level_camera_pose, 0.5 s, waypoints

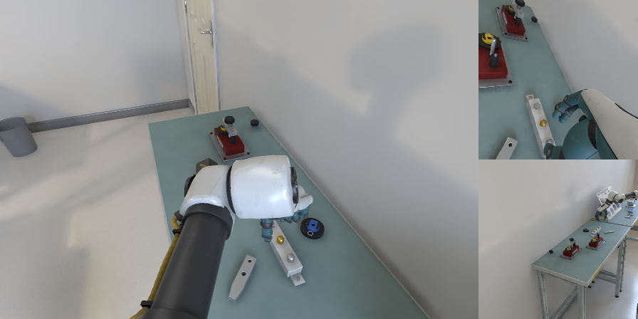R 67 422 333, -1 100 -1, 48 1 88, 40, tips 15 19 124, 23 74 125, 7 74 125, -10 40 66, -21 39 60. Base. Camera 548, 0 62 79, 100 0 0
R517606333499600499548501588040t500500500i500500500m500500500r500500500l500500500 B500500500

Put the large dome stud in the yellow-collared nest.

R526611334499600499589501545040t500500499
